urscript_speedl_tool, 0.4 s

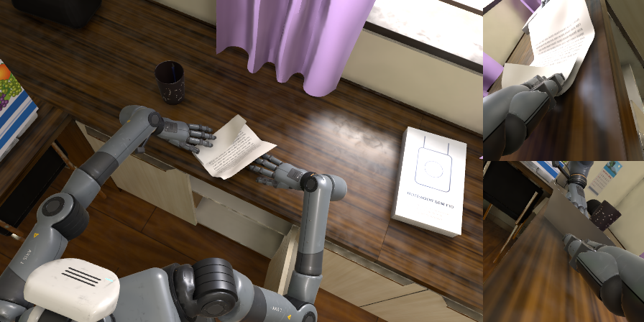R 171 1134 465, -20 97 15, -79 -26 55, 28, tips 58 103 74, 33 143 97, 6 152 101, -22 144 97. L -138 1145 606, 8 99 13, -100 9 -4, 30, tips 58 -103 74, 34 -144 94, 6 -156 98, -22 -144 97. Camera 1883, 5 90 43, 100 -5 0

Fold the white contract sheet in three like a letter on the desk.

speedl(in_tool([0.000, 0.000, 0.000, 0.00, 0.00, 0.00]), a=5) # right
rq_move(180) # right
set_thumb([0.000, 0.000, 0.000]) # right
set_index([0.000, 0.000, 0.000]) # right
set_middle([0.000, 0.000, 0.000]) # right
set_ring([0.000, 0.000, 0.000]) # right
speedl(in_tool([-0.001, -0.001, -0.002, 0.01, 0.00, 0.00]), a=5) # left
rq_move(217) # left
set_thumb([0.000, 0.000, 0.000]) # left
set_index([0.000, 0.008, 0.010]) # left
set_middle([0.000, 0.007, 0.006]) # left
set_ring([0.000, 0.000, 0.000]) # left
